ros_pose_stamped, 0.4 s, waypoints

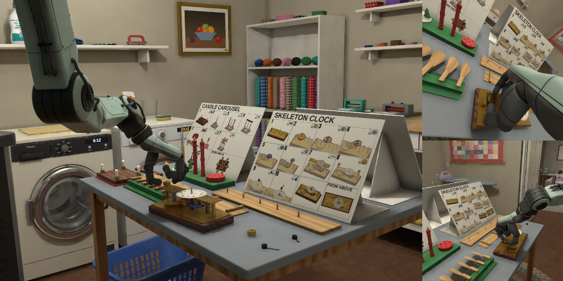R 568 93 76, -1 -1 -100, 74 -67 0, 16, tips 22 32 129, 23 81 130, 8 53 89, -13 49 79. Base. Camera -456 -642 415, 86 49 -16, 49 -87 -3
pose: {position: {x: 0.5682, y: 0.0933, z: 0.0761}, orientation: {x: 0.914, y: 0.405, z: -0.006, w: 0.002}}
gripper: {position: 0.0157}
thumb: {thumb_x: 0.0217, thumb_y: 0.0317, thumb_z: 0.1290}
index: {index_x: 0.0230, index_y: 0.0806, index_z: 0.1304}
middle: {middle_x: 0.0083, middle_y: 0.0526, middle_z: 0.0892}
ring: {ring_x: -0.0133, ring_y: 0.0488, ring_z: 0.0795}
base: {forward: 0.0000, left: 0.0000, turn_left: 0.000}

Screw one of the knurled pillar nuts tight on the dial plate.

pose: {position: {x: 0.5700, y: 0.0930, z: 0.0766}, orientation: {x: 0.800, y: 0.601, z: 0.000, w: 0.001}}
gripper: {position: 0.0160}
thumb: {thumb_x: 0.0218, thumb_y: 0.0318, thumb_z: 0.1291}
index: {index_x: 0.0226, index_y: 0.0812, index_z: 0.1304}
middle: {middle_x: 0.0083, middle_y: 0.0526, middle_z: 0.0887}
ring: {ring_x: -0.0133, ring_y: 0.0488, ring_z: 0.0796}
base: {forward: 0.0001, left: 0.0000, turn_left: 0.000}
